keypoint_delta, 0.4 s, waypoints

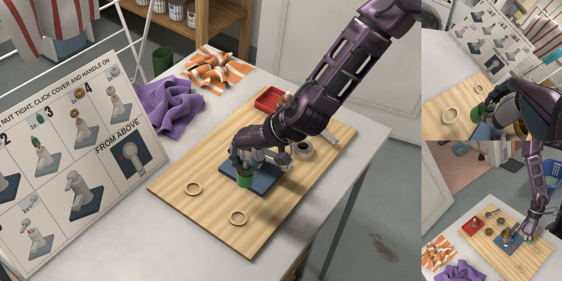R 80 682 605, 0 100 0, -88 0 48, 16, tips 13 24 104, 20 52 106, 5 53 105, -8 34 52, -17 33 46. Base. Camera 1683, 1 71 71, 100 -1 0

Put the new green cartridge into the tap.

R517439577488500507514500493t501518495i499490497m500491496r500500497l500501497 B500500500
